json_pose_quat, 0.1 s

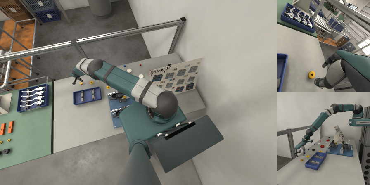R 651 434 61, 0 0 -100, 82 57 0, 26, tips 15 18 125, 15 75 125, 7 43 74. Base. Head -25 68. Camera -9 149 934, 34 -16 -93, -42 -91 0
{"arm": {"position": [0.651, 0.434, 0.061], "rotation": [0.001, -0.462, -0.887, 0.001], "gripper": 0.026, "thumb": [0.015, 0.018, 0.125], "index": [0.015, 0.075, 0.125], "middle": [0.007, 0.043, 0.074]}, "base": [0.000, 0.000, 0.000], "head": [-0.437, 1.188]}

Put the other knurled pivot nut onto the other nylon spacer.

{"arm": {"position": [0.644, 0.440, 0.037], "rotation": [0.001, -0.458, -0.889, 0.001], "thumb": [0.016, 0.018, 0.124]}}
